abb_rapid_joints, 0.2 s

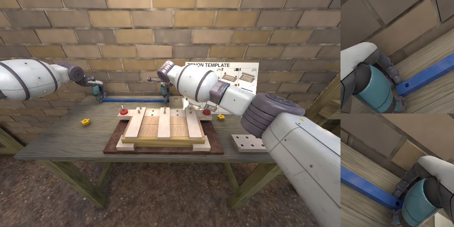R joints 119 7 -80 66 51 -71 53, 954 153 23, 0 0 -100, 99 14 0, 26, tips 21 34 153, 29 81 155, 6 81 155. L joints 134 65 -104 73 83 -49 21, 891 603 23, 0 0 -100, -99 -14 0, 30, tips 21 -33 153, 30 -83 155, 6 -83 154. Torso joints 279. Camera 264 13 423, 79 12 -60, 15 -99 0
T_ROB_R: MoveAbsJ [118.8,7.1,-79.9,65.7,50.6,-71.5,52.7], vmax, fine, tool0;
T_ROB_R: g_MoveTo 26.3;
T_ROB_R: Set_thumb [20.7,34.3,153.1];
T_ROB_R: Set_index [29.2,81.1,154.8];
T_ROB_R: Set_middle [5.5,80.9,154.8];
T_ROB_L: MoveAbsJ [133.7,64.9,-104.0,73.2,82.6,-48.8,21.1], vmax, fine, tool0;
T_ROB_L: g_MoveTo 29.6;
T_ROB_L: Set_thumb [21.4,-32.9,153.4];
T_ROB_L: Set_index [29.9,-82.9,154.6];
T_ROB_L: Set_middle [5.7,-82.8,154.2];
Set_torso [279.3];

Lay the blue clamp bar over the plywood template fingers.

T_ROB_R: MoveAbsJ [118.7,7.1,-79.9,65.6,50.5,-71.4,52.7], vmax, fine, tool0;
T_ROB_R: g_MoveTo 26.4;
T_ROB_R: Set_thumb [20.9,34.9,152.6];
T_ROB_R: Set_index [30.2,81.1,154.8];
T_ROB_R: Set_middle [6.0,81.4,154.4];
T_ROB_L: MoveAbsJ [133.6,64.7,-104.0,73.6,82.0,-48.8,22.0], vmax, fine, tool0;
T_ROB_L: g_MoveTo 29.4;
T_ROB_L: Set_thumb [21.6,-32.7,153.4];
T_ROB_L: Set_index [30.2,-82.9,154.4];
T_ROB_L: Set_middle [5.7,-82.9,154.2];
